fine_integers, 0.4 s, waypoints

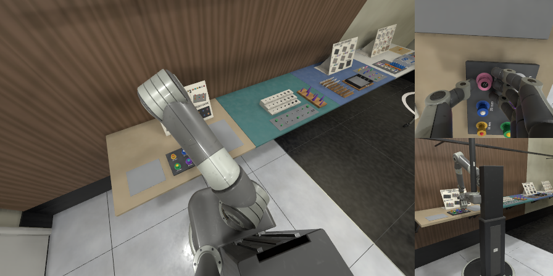R 529 82 44, 0 0 -100, -98 -19 0, 34, tips 0 -28 175, 30 24 177, 0 29 178, -30 23 177. Base. Camera 9 137 871, 55 -16 -82, -28 -96 0
52881,8218,4368,-24258,19957,-32,3408,0,-2794,17504,3035,2421,17696,0,2944,17813,-3034,2288,17665,0,0,0

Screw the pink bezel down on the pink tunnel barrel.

52750,8186,4337,-28296,13648,-24,3568,0,-3006,17534,3034,2821,17796,0,2844,17813,-3034,2788,17765,3,2,-1
